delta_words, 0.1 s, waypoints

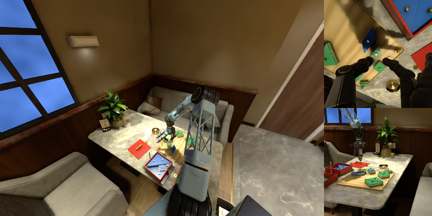R 77 914 788, 0 100 -1, -99 0 -13, 25, tips 0 -25 176, 30 124 157, 0 23 178, -30 125 157. Base. Camera 1082, 0 55 84, 100 0 0

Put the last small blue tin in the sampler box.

R right 25 down 8 away 80 tipaway 1 cw 24 close 1t500500500i500500500m500500500r500500500 B500500500
